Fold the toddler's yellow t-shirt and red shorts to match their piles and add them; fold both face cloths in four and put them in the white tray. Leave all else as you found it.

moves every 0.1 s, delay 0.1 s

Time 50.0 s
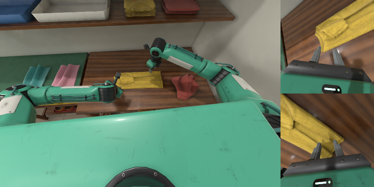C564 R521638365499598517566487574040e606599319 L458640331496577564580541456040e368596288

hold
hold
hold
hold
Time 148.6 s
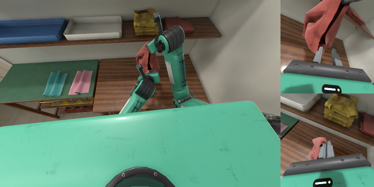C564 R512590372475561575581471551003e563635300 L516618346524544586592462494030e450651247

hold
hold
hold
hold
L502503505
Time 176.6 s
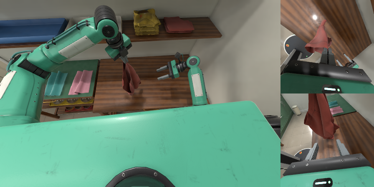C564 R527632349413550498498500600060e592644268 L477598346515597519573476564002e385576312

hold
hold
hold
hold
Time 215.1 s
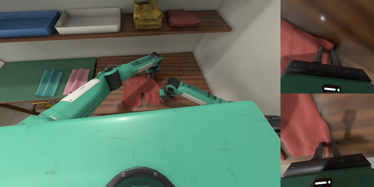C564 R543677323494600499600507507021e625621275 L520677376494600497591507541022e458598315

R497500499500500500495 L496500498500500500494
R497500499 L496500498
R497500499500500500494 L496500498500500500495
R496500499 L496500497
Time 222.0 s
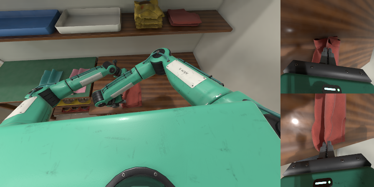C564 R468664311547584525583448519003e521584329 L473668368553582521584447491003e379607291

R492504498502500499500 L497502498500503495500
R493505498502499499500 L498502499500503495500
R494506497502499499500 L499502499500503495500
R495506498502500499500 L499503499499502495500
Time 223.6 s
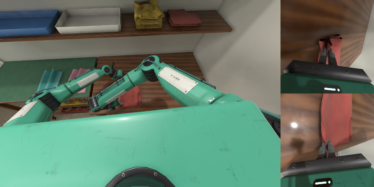C564 R461671310550581531581444516011e513589324 L471671367568572514574434485012e379611287

hold
hold
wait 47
R500498499
R498498498499500502500 L498498499
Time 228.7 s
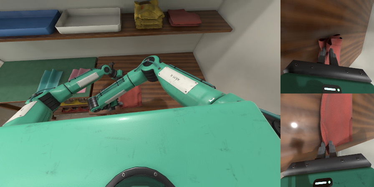C564 R461671310550581531581444516011e513589324 L470671367568572514574434485012e378611287

R495497498499500505500 L495497499
R492496497499500506500 L491496498
R489495497499500506500 L488495497
R487493496499500507500 L487494497
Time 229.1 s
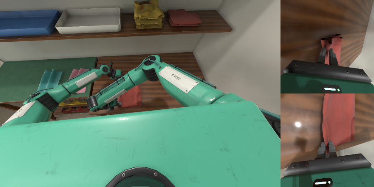C564 R457670309544585529585451517012e514588324 L466670367568572514574434485012e376610285

R488491496499500507500 L488492497
R491489497499500507500e501492504 L489490498
R494486498499500507500 L491487499
R495482498499500507500 L492485498
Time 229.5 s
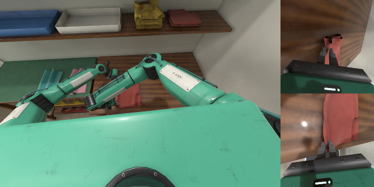C564 R453665308535589528590460517012e515585326 L462667366568572514574434485012e372608284

R496481497499500507500 L493485498
R498487498 L497490498
L500495499
R501499499
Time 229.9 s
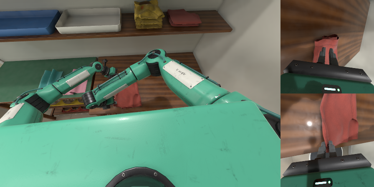C564 R452660307529592527592465518012e517583328 L459662366568572514574434485012e370606283

hold
hold
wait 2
R501499499500500500497 L501500499499501506504
R501499499500500500495 L500501499497502512508
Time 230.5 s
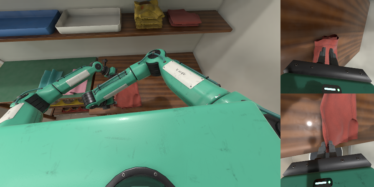C564 R452660307529592527592465518010e517583328 L459663366567573513574434486014e370605284

L500501499497502515500
R501499499500500501495 L500502499497502515504
L500501499497502515500e509486520
L499501499497502515504
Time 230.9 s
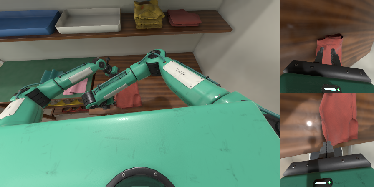C564 R452660307529592527592466518002e517583328 L459664365551586508586450486024e373600291

R501499500501500502500 L500502499497502515500
R502498500501500504500 L500503499497502515504
R503498500501499505500 L500502499497502515500
R504498500501499505500 L500501499497502515504
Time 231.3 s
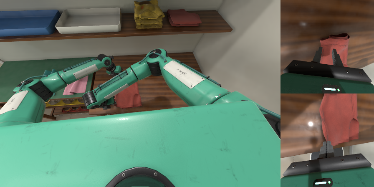C564 R452660307526593528593469518002e520583329 L458665365531595503594469485032e379596299

R505498500501500505500 L500501499497502515500
R505498499501500505500 L499501500498501514500
L500501499498501509500
hold
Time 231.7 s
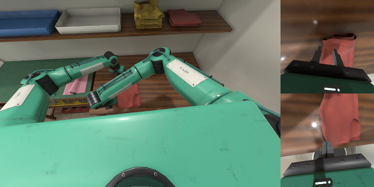C564 R454660307519594529595475518002e523583331 L458666365512599499598488484036e384593305

hold
L500499499
hold
L501500500
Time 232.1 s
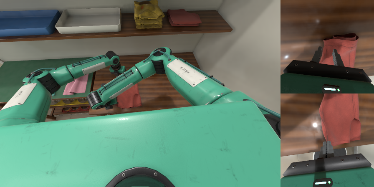C564 R453660307519594529595475518002e523583331 L458666365511599498598489483036e385593305

L502506501500498501500
L502511503500496501500
L503513504501495502500
L502512504501495502500
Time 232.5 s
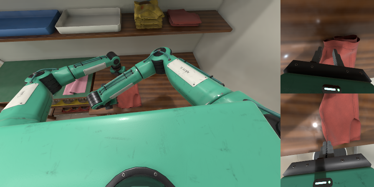C564 R453660307519594529595475518002e523583331 L458669367510600498599490487036e387595305

L502511502501496502500
L501510501500496501500
L501509501500497501500e506502502
L501508500
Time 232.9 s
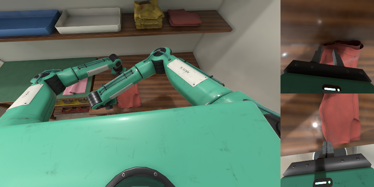C564 R453660307519594529595475518002e523583331 L458675368507600499600493494036e390597306

L501506499
L501504498
L501502499
L502501499500500500495
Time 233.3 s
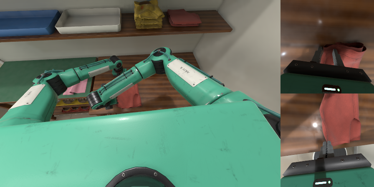C564 R453660307519594529595475518002e523583331 L459677368507600499600493494036e390598306

L504501498
L504501498500500501494
L504501498
L504501499500500500495
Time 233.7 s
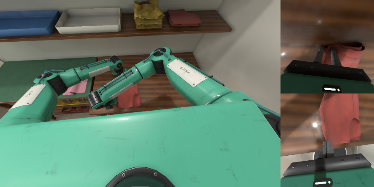C564 R453660307519594529595475518002e523583331 L459677368507600499600493494025e391598306

L504501499
L504501499500500500495
L504501498
L504501498500501501495
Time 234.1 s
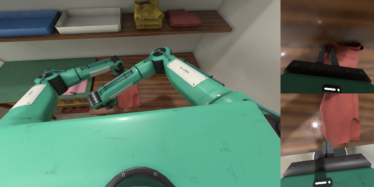C564 R453660307519594529595475518002e523583331 L461677368508600500600492494015e391598306

L504501498
L504501498499500500497
L504501498
L504501498500500500500
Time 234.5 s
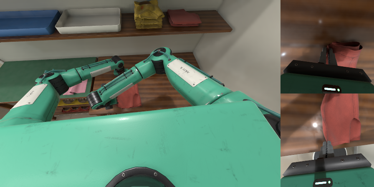C564 R453660307519594529595475518002e523583331 L462677368507600499600493494008e392598307

hold
hold
hold
hold
L501501499
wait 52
R508493501 L505493498502500498500
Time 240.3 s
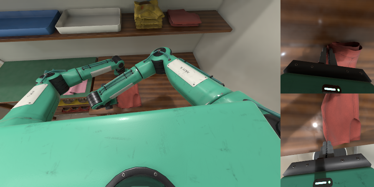C564 R453660307519594529595475518002e523583331 L462677368507600499600493494008e392598307

R514488502499500500500 L509485498503500496500
R518486502 L511481499504499495500
R520487501 L512481500505499495500
R521487501e518489509 L512482500505499495500
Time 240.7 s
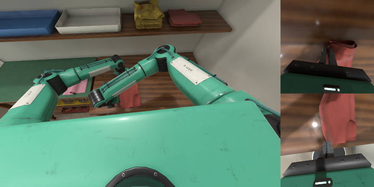C564 R459655308519594528595476518002e530580334 L466671367513599504599487494007e389597305

R522486501499500500500 L512483500504499496500
R524485502498501500500 L514484501503498497500
R527485503498501501500 L517485502502497499500e507495507
R530486503 L520486502502495500500e511495509
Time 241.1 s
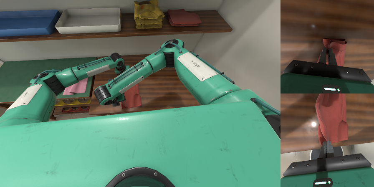C564 R470649310518595526596477518002e540576338 L472664368518598510598482496007e390596306

R531486503498500501500 L521487502502495500500e514498509
R531487503498500501500 L522488502501495500500e516499509
R531489503498501501500 L522490502501495500500e517499509
R531491502499501501500 L521491503501495501500
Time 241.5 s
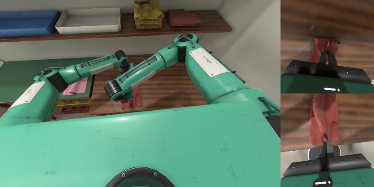C564 R481644311517596524596479519002e553572340 L479659369517598513598483502007e395595310

R530493502500501501500 L521492503501495501500
R529495503500502501500 L520493502500495501500
R528497503500502502500e533494499 L519495502500496502500
R527498503e532494498 L519496501500496502500
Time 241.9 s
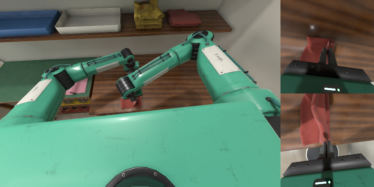C564 R495642313515596523597481516002e567569341 L489657371514598515598485510007e403595313

R525499502500501501500e529496497 L518497501500496501500
R516499501e520497498 L511498500500497501500
R506499500500501500500
hold
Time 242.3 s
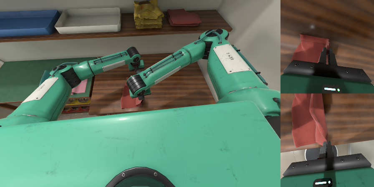C564 R502641314514596523597482515002e575568340 L493656371512598515598486514007e407594315

hold
hold
hold
L500500499
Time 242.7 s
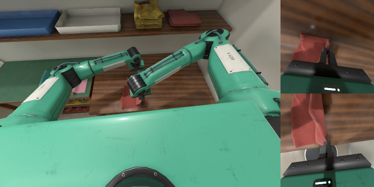C564 R502641314514596523597482515002e575568340 L494656371512598515598486514007e408594315

L499500499
hold
hold
hold
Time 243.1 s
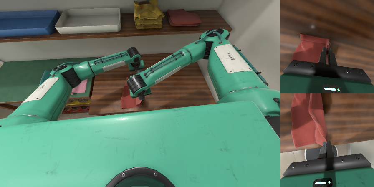C564 R502641314514596523597482515002e575568340 L493656371512598515598486514007e407595315

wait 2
R504499500500500501500 L503498499
R509498501 L506498499500500501500
R512496501500500502500 L508498500
R511496501 L508498500500500501500
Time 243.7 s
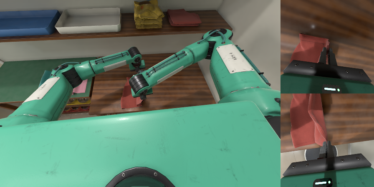C564 R505641314513597523597484515002e580567339 L495656372511598515598487514007e410594316

R511496501 L507498500500500501500
R510496500500500501500 L507499500500500501500
R511496500 L507499500500500501500
R510496500500500501500 L506498500
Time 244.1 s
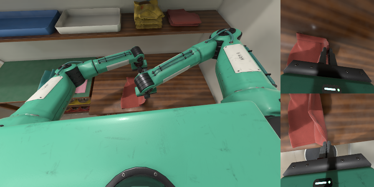C564 R509639315511597523598485515002e586566338 L498656372509598515598488514007e413594317

R507497500 L504498499501500501500
hold
hold
hold
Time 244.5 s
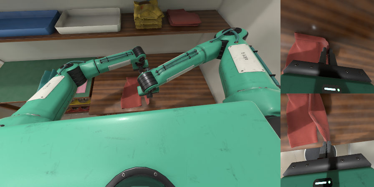C564 R511639315511597523598486515002e588566337 L499656372508598515598489514007e414594317

hold
hold
R499499499
hold
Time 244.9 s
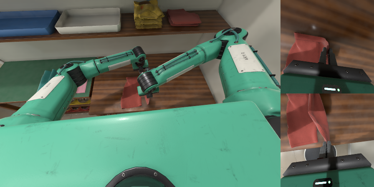C564 R511639315511597523598486515002e588566337 L499656372509598515598489514007e414594317

hold
hold
hold
hold
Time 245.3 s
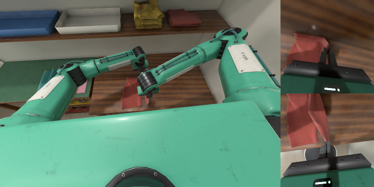C564 R511639315511597523598486515002e588566337 L499656372509598515598489514007e414594317

hold
hold
hold
R493500498500500499500 L496499499500500499500
R487500497500500498500 L493498498500501498500
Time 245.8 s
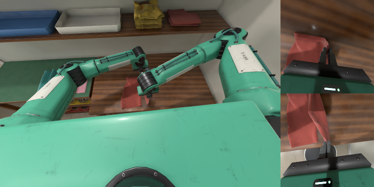C564 R510639315511597523598485515002e587566338 L499656372509598515598489514007e413594317

R483500497501500497500e475499507 L490499498501501497500
R482499496501500497500 L489500498501501496500
R481499496501500497500 L489500498501501496500
R481500496501500497500 L489500497501502497500e486499496
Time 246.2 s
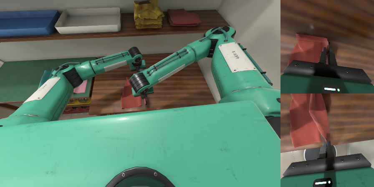C564 R503639314515596524597481515002e576566340 L495656372514598516598484513007e408595315

R480503496501500496500 L487501497501503496500
R477506495501500495500 L485503497501503494500
R474509495501500494500 L484505497500503493500
R472512496501500494500 L484507496500504493500
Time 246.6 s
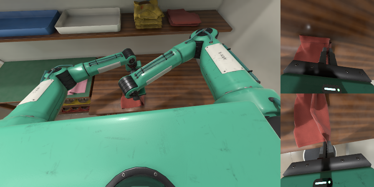C564 R493642313523594525595473515002e560569341 L489657371522596516597476508007e399597311

R471517496501500494500 L484509496501504492500
R470522494501499494500e455514493 L484511497501504492500
R470526493501498493500e456515491 L484513497500504492500
R472527493501498493500e458517488 L485513497500504492500
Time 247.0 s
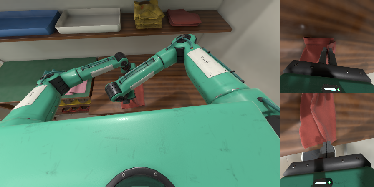C564 R479653311533591526591462516002e542575338 L481663369536592515593464502007e391600305

R475527494500499494500e463517487 L486512496500504493500
R476526494500499495500 L488511497500503493500
R479524495501499495500 L491511497500503493500
R484522496501499495500 L492510498500503494500
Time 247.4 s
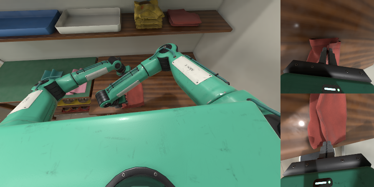C564 R469664309541587527587454516002e527582332 L477668368546588513589454497006e385604299

R488519498501499496500 L495508499500502495495
R491516499501499496500 L497507499500502496500
R494513499500500497500 L498506499500502496500
R497510500500500497500 L499504499501501497500
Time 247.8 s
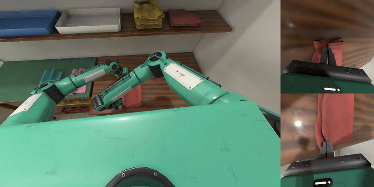C564 R466670308545585528585450517002e519587327 L475671368551585511586449495004e384607296

hold
R500501499
hold
R501499499
hold
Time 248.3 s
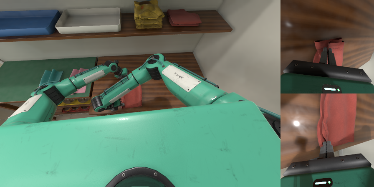C564 R465671308546584528584448517002e518589326 L475672368552585512585448494004e384607295

hold
hold
R502499500 L502499500500501500500
hold
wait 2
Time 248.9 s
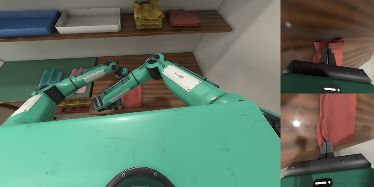C564 R465671309546584528584448517002e519588327 L475672369552585511585448494004e384607295

R500499499500500500514 L499498499500500500514
R498498499500500500516 L498497498
R498498499 L498497498
R498498499501500500508 L498497499500500500508
R499497499 L498497499
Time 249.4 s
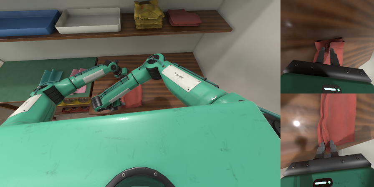C564 R464671309546584528584448516026e518588326 L474671368552585511585448494026e383607295

R499496499500500500508 L499496499500500500508
R499496499 L499496499
R499497499 L499496499
hold
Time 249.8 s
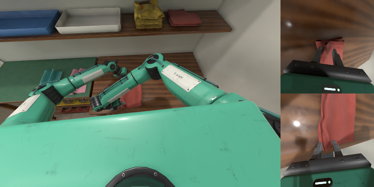C564 R464670308546584528584448517034e517588326 L473670368552584511585448494034e382606295

hold
R501499500
hold
hold
hold
